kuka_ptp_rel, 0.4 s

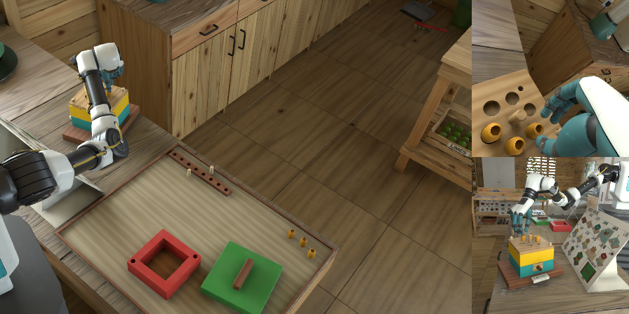R joints 35 47 74 33 -77 12, 526 -601 193, 0 0 -100, 90 -43 0, 22, tips 15 28 124, 24 65 125, 6 65 125, -10 41 63, -22 40 55. Torso joints 459. Base. Camera -765 -80 1288, 52 -46 -72, -59 -80 10

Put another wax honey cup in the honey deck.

PTP_REL {A1 2.99, A2 0.87, A3 1.57, A4 0.28, A5 -4.31, A6 -0.02}
GRIP(22.2)
SET_ring({ring_x 0.0, ring_y 0.0, ring_z 1.0})
SET_little({little_x 0.2, little_y -0.7, little_z 3.0})
